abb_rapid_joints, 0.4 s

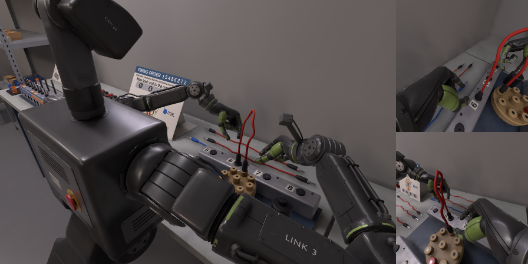R joints 29 78 -28 122 103 -45 31, 406 -201 175, -15 68 -72, 97 23 1, 13, tips 16 27 124, 15 66 125, 7 43 71, -10 41 64, -21 39 58. L joints 65 27 -61 92 86 -59 32, 488 -49 151, -38 -51 -77, -82 58 2, 13, tips 15 -27 124, 15 -67 125, 6 -43 70, -10 -41 64, -22 -40 58. Torso joints 430. Base. Camera -155 -435 602, 65 57 -50, 65 -76 -2
T_ROB_R: MoveAbsJ [29.0,78.0,-27.9,122.3,103.4,-44.7,31.4], vmax, fine, tool0;
T_ROB_R: g_MoveTo 12.5;
T_ROB_R: Set_thumb [15.6,27.3,124.5];
T_ROB_R: Set_index [15.0,66.5,125.2];
T_ROB_R: Set_middle [6.7,43.2,71.3];
T_ROB_R: Set_ring [-10.2,41.2,64.0];
T_ROB_R: Set_little [-21.1,38.5,57.8];
T_ROB_L: MoveAbsJ [65.4,26.8,-60.9,91.8,86.2,-58.6,32.2], vmax, fine, tool0;
T_ROB_L: g_MoveTo 12.9;
T_ROB_L: Set_thumb [14.8,-27.0,123.7];
T_ROB_L: Set_index [15.1,-66.8,125.1];
T_ROB_L: Set_middle [6.4,-43.0,69.9];
T_ROB_L: Set_ring [-10.3,-41.2,63.7];
T_ROB_L: Set_little [-22.1,-39.9,57.5];
Set_torso [430.1];
Set_base [0.0,0.0,0.0];

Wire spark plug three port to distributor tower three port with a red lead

T_ROB_R: MoveAbsJ [48.9,65.4,-34.7,118.3,81.7,-68.9,43.1], vmax, fine, tool0;
T_ROB_R: g_MoveTo 12.2;
T_ROB_R: Set_thumb [16.0,27.0,124.4];
T_ROB_R: Set_index [14.7,66.4,125.3];
T_ROB_R: Set_middle [5.7,43.1,73.7];
T_ROB_R: Set_ring [-10.2,40.6,65.0];
T_ROB_R: Set_little [-20.8,38.6,59.0];
T_ROB_L: MoveAbsJ [75.6,27.1,-64.2,84.3,79.8,-68.6,31.3], vmax, fine, tool0;
T_ROB_L: g_MoveTo 12.7;
T_ROB_L: Set_thumb [14.9,-26.9,124.7];
T_ROB_L: Set_index [15.1,-66.5,125.1];
T_ROB_L: Set_middle [6.2,-43.0,72.5];
T_ROB_L: Set_ring [-10.3,-40.3,65.4];
T_ROB_L: Set_little [-21.0,-39.7,58.8];
